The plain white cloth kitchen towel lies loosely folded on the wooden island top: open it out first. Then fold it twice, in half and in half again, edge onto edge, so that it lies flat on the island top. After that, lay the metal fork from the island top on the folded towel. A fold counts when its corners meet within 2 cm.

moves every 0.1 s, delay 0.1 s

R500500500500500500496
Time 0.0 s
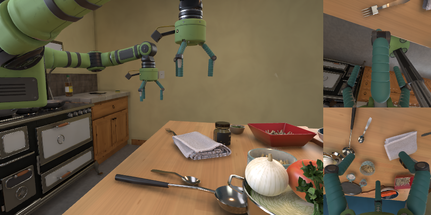C509 R519499395500600500452500588102e490454332 L486527489500600500548500412102e420481510

R500503506501504501500
R500507515502512502490
R500514529504522504500
R500521542506532506492
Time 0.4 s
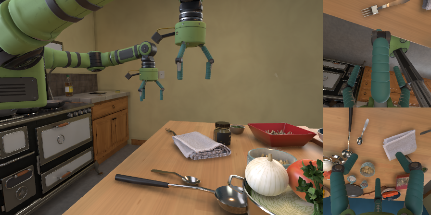C509 R519501398499600501460498591091e490454334 L486526489500600500548500412102e420481510

R500525551508539507500
R500527554509542507492
R500527555509543507500e507507527
R499527554509543507492e506507527
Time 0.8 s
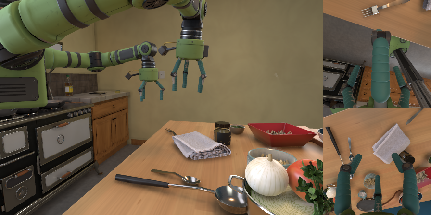C509 R519510415494599512505488599076e494456343 L486527489500600500548500412102e420481510

R500527555509543507500e505507528
R500527555509543507494
R500529554509543509500
R498530553508542512494
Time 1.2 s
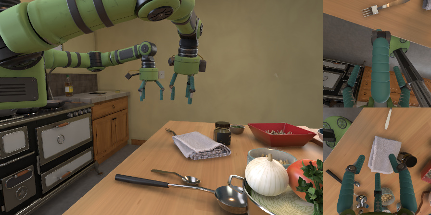C509 R519519434495597525555482581062e496459354 L486526489500600500548500412102e420481510

R497533552506540516500
R495535551505539519494
R494536550505538520500
R494536550505538520494
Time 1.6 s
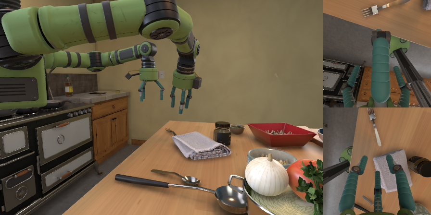C509 R518531453491593535589492544050e497466367 L486527489500600500548500412102e420481510

R494536550505538520500
R494536550505539521497
R495533545505535518500
R497527537504528515500
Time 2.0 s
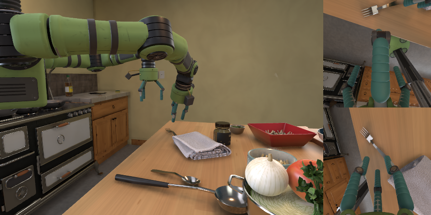C509 R516543470487588546599515499041e495476380 L486527489500600500548500412102e420481510

R498517525503518509500
R499508512502510505500
hold
hold
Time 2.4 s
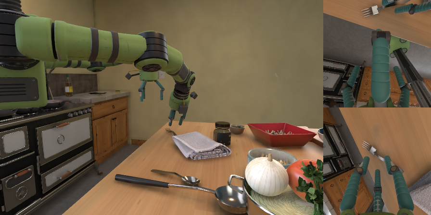C509 R515549478487585551594527479041e492483388 L486527489500600500548500412102e420481510

hold
R501501501
R500505503
R499511505
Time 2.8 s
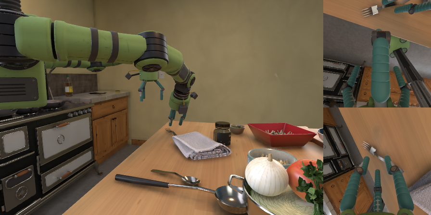C509 R515549478488585551594527479041e492483388 L486527489500600500548500412102e420481510

R498519508
R497524510500500500491
R498523510
R498519508500500499485
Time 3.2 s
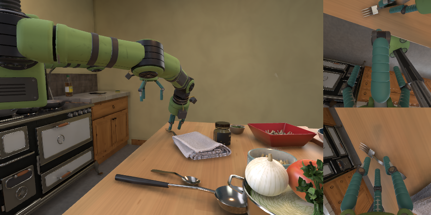C509 R514556481487585551594527479032e490488392 L486527489500600500548500412102e420481510

R499512504
R500507502500500499490
R501504500500500500500
R500503500500500500494
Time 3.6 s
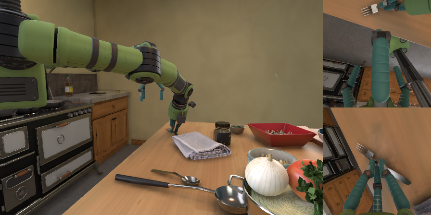C509 R514560483488585551594526479012e488491395 L486527489500600500548500412102e420481510

R500503500
hold
R500503500
R500503500500500500495
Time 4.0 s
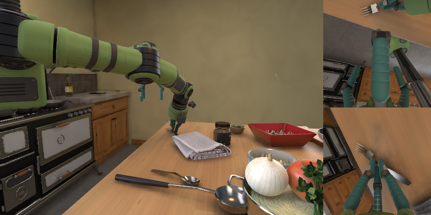C509 R514560483488585552594526479010e488492395 L486526489500600500548500412102e420481510

hold
R500502499
R500500498
R501490496
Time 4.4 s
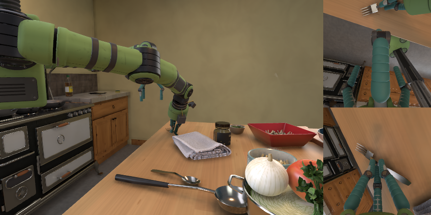C509 R514560483488585552594526479010e488492395 L486527489500600500548500412102e420481510

R502473492e511476489
R503461491
R502461491
R500473494
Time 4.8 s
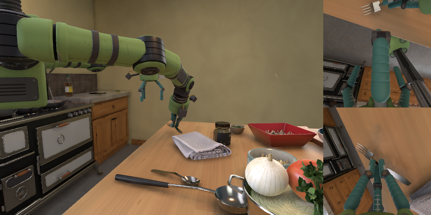C509 R515551480488585552594526479010e491485391 L486527489500600500548500412102e420481510

R500486497
hold
hold
hold
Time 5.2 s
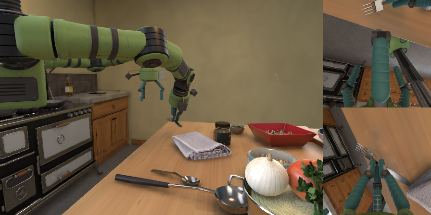C509 R515546479488585551594526479010e492481389 L486527489500600500548500412102e420481510

hold
R505493492500506500500
R511486482500512500500
R519475468500522500500
R523469457500528501500
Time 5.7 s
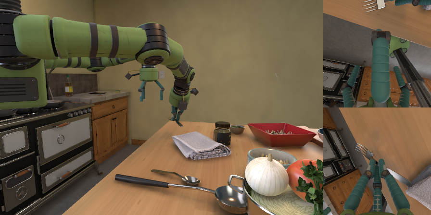C509 R517544477492585552593526473010e494478385 L486527489500600500548500412102e420481510

R529469450500533501500
R533475446500535501500
R537484446500536501500e498468463
R541491446500537501500e500484464
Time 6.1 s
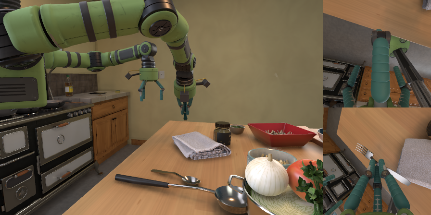C509 R526534460511585552577526441010e496462370 L486526489500600500548500412102e420481510

R543497447500537501500e502498466
R544498446500537500500e503507468
R544499446500536500500e503512470
R544499446500536500500e503513476
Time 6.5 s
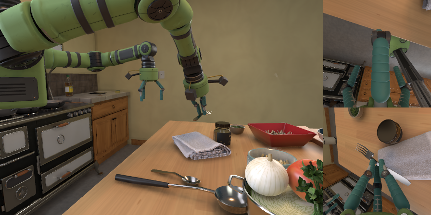C509 R541532441531585543544527414010e496458357 L486527489500600500548500412102e420481510

R545504448499536500500e502512485
R547511452499535499500e504518495
R547523460499529499500
R548533467500523500500
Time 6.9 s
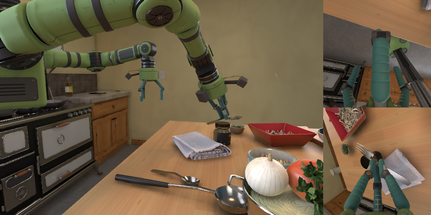C509 R556533423546585525504526404010e497463351 L486526489500600500548500412102e420481510

R547540474500519500500
R545543479500516499500
R536540485500512499500
R525535491500508499500
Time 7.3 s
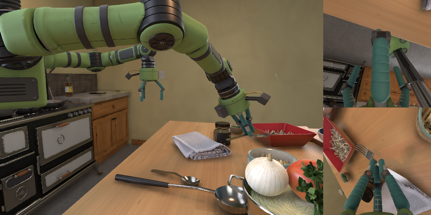C509 R573546412551585512478526406010e499474357 L486527489500600500548500412102e420481510

R514529496
R507525500500502499500
R503519501
R502514501
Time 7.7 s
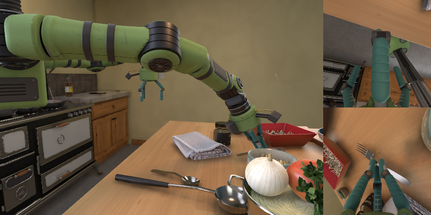C509 R580557409552585508471526408010e498484365 L486527489500600500548500412102e420481510

R501508501
hold
hold
hold
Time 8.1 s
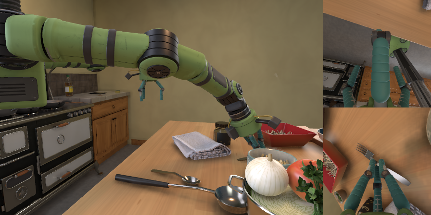C509 R581560410553585508471526408010e498487367 L486526489500600500548500412102e420481510

R500502501500500501507
R500501501500500501514
R500500501
R500496500500500500515
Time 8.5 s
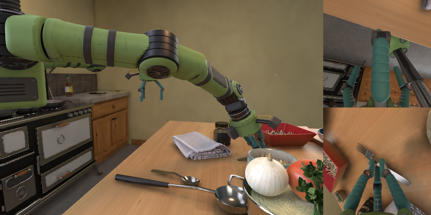C509 R580561410552585508471526408021e498487367 L486527489500600500548500412102e420481510

R496487499
R491477497500500500508 L500500498500500500492
R482463495500500501500 L503500494500501499500
R473453493501501503504 L507501487499502498488
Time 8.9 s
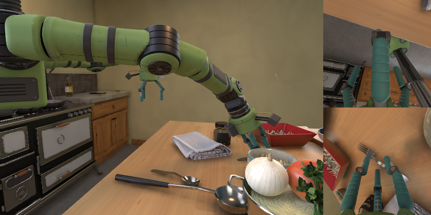C509 R579557410552585508471526408042e498484364 L486527489500600500548500412099e420481510

R465449488502503506500 L514502477498504496500
R459451485503504509503e493459459 L519503469498505494493
R455454482503505511500 L523504463497507493500
R454457479503506512504 L525504460497507492492
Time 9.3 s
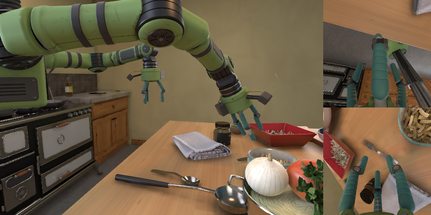C509 R569540406548587508467527409049e498470351 L490527482504600498545497411080e423482507

R454462475503507512500 L527505457497508492500
R454468470502507512505 L529506453498508491493
R455477464502507511500 L531509448498509490500
R456483459501507511504 L532510444498510490492e520505472
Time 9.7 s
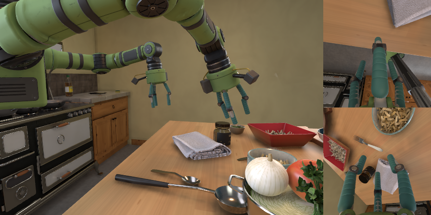C509 R552526398537593508457525413059e493461336 L499529468513599494535490407065e430485500

R457488455501508511500 L533511443498510489500
R458490454500508511504 L533511443498510489492
R457491453500508511500 L533511443498510489500
R457491454500508510505 L533511442498510489493
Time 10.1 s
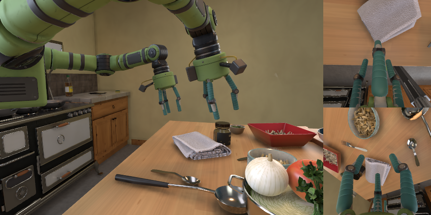C509 R537521383526596507446521418067e486461320 L511533448524596490522484404050e437487489

R457491455501508510500 L532513443499510489500
R459492458501507510506 L531515445499509489500
R465495469500507509500 L528519454498506491500
R474497482499506507503 L524522464498503493496
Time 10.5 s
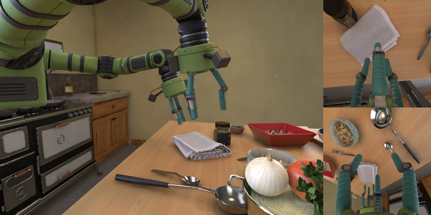C509 R522518367516598506437515424078e476467305 L522537428534593484508480402043e443490474

R482499493498505505500 L519521475498501495500
R488500498499504503500 L514518484499500496500
R493500499 L508511491
R496500499
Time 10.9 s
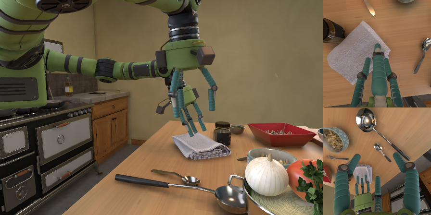C509 R515517363510599504431510428081e473470301 L529544417540590481504478403039e446494462

hold
hold
hold
hold
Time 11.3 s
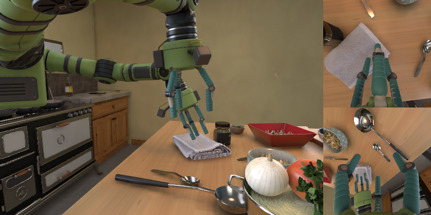C509 R514517362510599504431510429081e472470301 L530545415541589481504478403039e446494460

hold
L501504499
L503510499
L505517498
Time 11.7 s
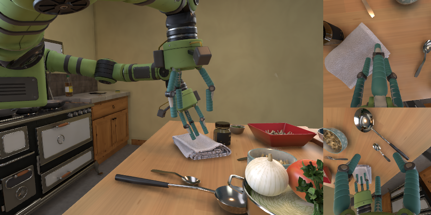C509 R514517362510599504431510429081e472470301 L530546416541589481504478403039e446494460

L506521497
L505521496
L505516497
L503510499
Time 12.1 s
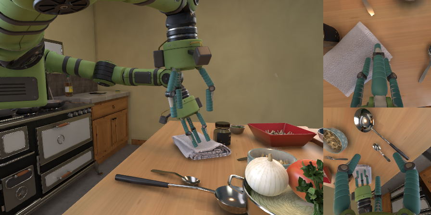C509 R514517363510599504431510429081e472470301 L532552415541589481504478403039e446497455

L501504499
L500501500
hold
hold
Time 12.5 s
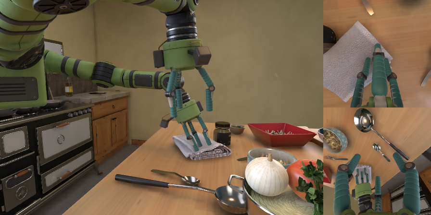C509 R514517363510599504431510429081e472470301 L532555414541589481504478403039e446498453

hold
L501501500
L501502500
L501502499
L501503499
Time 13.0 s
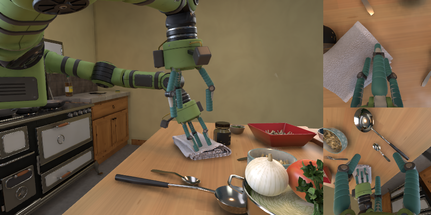C509 R514517362510599504431510429081e472470301 L533555414541589481504478403039e446498453

L502503499499500500490
hold
L502502499500500500490
L502502499500500500490
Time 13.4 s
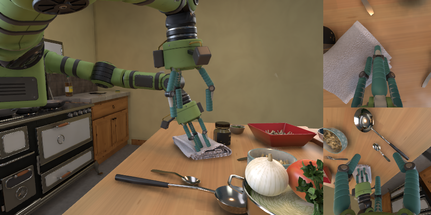C509 R514517362510599504431510429081e472470301 L533556414541589481504477403029e446498452

L502502499500500500490
L502501499500500500490
L502502499500500500490
L502502499500500499495e503493499
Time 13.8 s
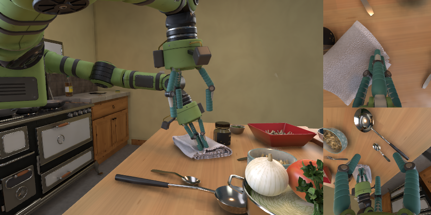C509 R514517362510599504431510429081e472470301 L534556414541589481504477403008e446498450

L502501499
hold
hold
hold
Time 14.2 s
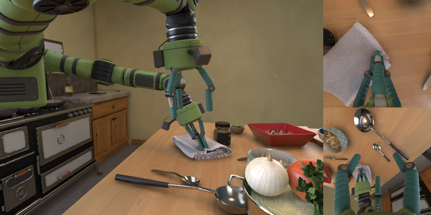C509 R514517362510599504431510429081e472471301 L534556413541589481504477403006e446496450

L499493502500500501490
R500501501 L498484504500499501500
R500502502 L496471506500498501500e502483522
Re500496501 L494461509500497500500
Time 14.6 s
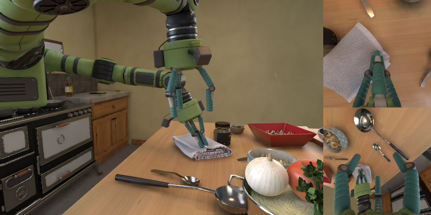C509 R514517363510599505431510429081e472470301 L534553414541589481505477403005e446495452

R499502503 L491453512500495500500
R498501504500500500497 L489448515500492500500
R496501506500499500500 L487444517499489500500
R495500507500499499500 L487442519499487500500
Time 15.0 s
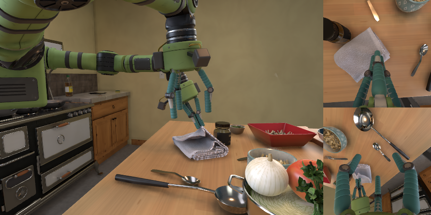C509 R513518364510599504431510429078e473469301 L531536418543589484512477403005e447486462

R495500508 L486442521499486500500e494465525
R495500509500499499495 L486442522499486500500
R493501513501499499500 L487441524499485499500
R491502519501498498496 L488442525498484499500
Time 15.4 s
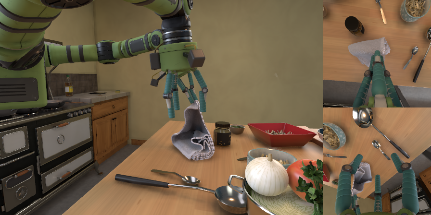C509 R512518367511599504432511428073e474468302 L526516426545589491528476407005e445475472

R489503524502498498500 L490442526497483498500
R488503528502498498496 L490443527497483498500
R487504529502498498500 L491442528497483498500e488468510
R486504530502498497496 L491443529497483498500e487468508
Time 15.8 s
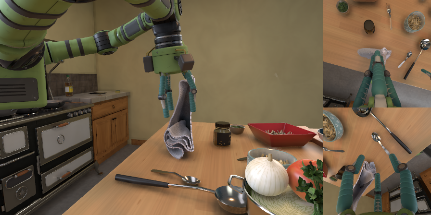C509 R508519375513599507434514427065e476466305 L522495435549587497545472415005e441464478

R486504530502498497500 L492443529497483498500e486468505
R486504531502498497496 L493444530497483497500
R484505536502498497500e514482525 L496444532497483495500
R481507543503498496497 L500446535497483494500
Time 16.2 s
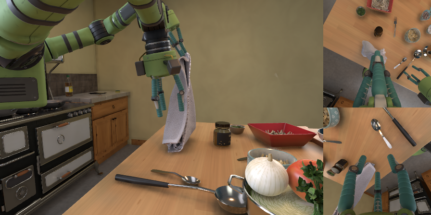C509 R503520386517598509436518425057e480462311 L519475445551586504560467427005e437453480

R479508548503498496500 L503447537497483493500
R479508548503497496500 L505449537498483493500
R482507541503498496500 L504457532498485493500
R487505531503498497500 L503466524499489494500
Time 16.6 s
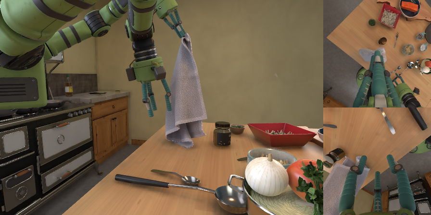C509 R496523402522597512439523424053e487455325 L520457458556582512571460442004e433445479

R492503518 L502480513500493496500
R497501507501499500497
R499500501501500500500
L501500500500500500500
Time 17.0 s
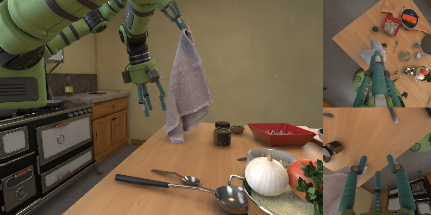C509 R493524409523596514440526424050e490453333 L521450463558580516574456448004e432441476

R500500500 L500500500
hold
hold
hold
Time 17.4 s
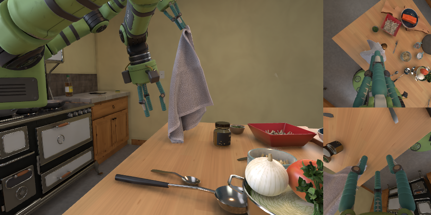C509 R493524409523596515440526424050e490453333 L521450463558580516574456448004e432441476

hold
hold
hold
hold
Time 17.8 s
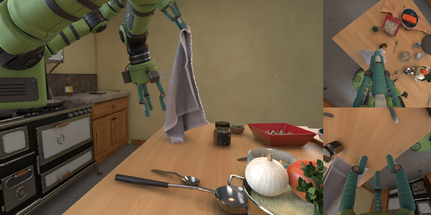C509 R493524409523596515440526424050e490453333 L521450463558580516574456448004e432441476

hold
hold
hold
hold
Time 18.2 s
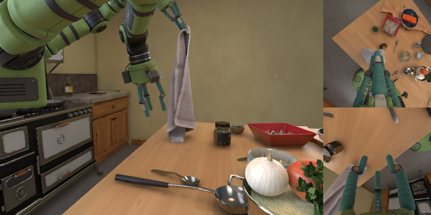C509 R493524409523596515440526424050e490453333 L521450463558580516574456448004e432441476

hold
hold
hold
hold
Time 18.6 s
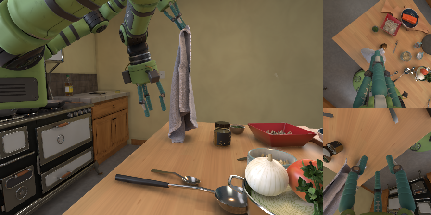C509 R493524409523596515440526424050e490453333 L521450463558580516574456448004e432441476

hold
hold
hold
hold
